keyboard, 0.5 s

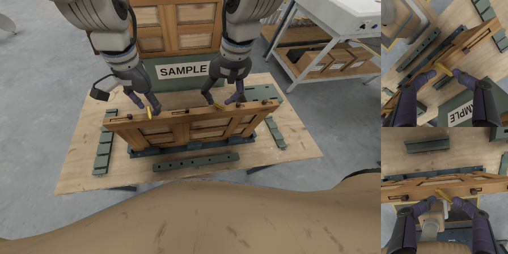R 89 301 256, 0 100 0, 100 0 -1, 33, tips 0 -25 146, 0 24 147. L -127 302 228, 0 100 0, -86 0 52, 32, tips 0 24 146, 0 -24 146. Base. Camera 610, 0 88 48, 100 0 0

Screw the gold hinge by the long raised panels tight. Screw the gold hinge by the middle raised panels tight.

R> f19 e8 x11 thumb 0 4 0 index 0 -3 0 L> f18 e8 x10 thumb 0 -3 0 index 0 3 0
